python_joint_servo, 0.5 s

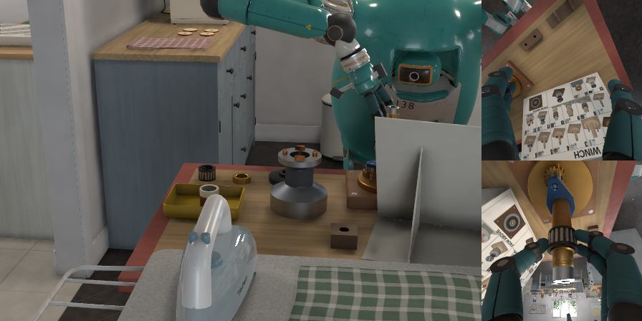R joints 103 92 -80 134 102 -49 -96, 406 -153 167, 19 48 -86, -93 36 0, 34, tips 0 -26 146, 12 24 146, -12 26 147. L joints 117 62 -65 95 -71 106 106, 479 151 303, 0 0 -100, 75 67 0, 126, tips 0 75 145, 12 -74 147, -12 -74 147. Torso joints 434. Camera 1777 -532 610, -93 4 -35, 4 100 0
right.servo_j([1.792, 1.604, -1.388, 2.335, 1.781, -0.858, -1.670])
right.gripper.move(0.034)
right.move_thumb(0.000, -0.026, 0.146)
right.move_index(0.012, 0.024, 0.146)
right.move_middle(-0.012, 0.026, 0.147)
left.servo_j([2.048, 1.074, -1.127, 1.664, -1.247, 1.850, 1.849])
left.gripper.move(0.126)
left.move_thumb(0.000, 0.075, 0.145)
left.move_index(0.012, -0.074, 0.147)
left.move_middle(-0.012, -0.074, 0.147)
torso.move(0.434)

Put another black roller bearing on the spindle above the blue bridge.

right.servo_j([1.765, 1.590, -1.401, 2.337, 1.740, -0.834, -1.658])
right.gripper.move(0.019)
right.move_thumb(0.000, -0.013, 0.142)
right.move_index(0.012, 0.015, 0.144)
right.move_middle(-0.012, 0.014, 0.144)
left.servo_j([2.048, 1.075, -1.127, 1.664, -1.247, 1.850, 1.848])
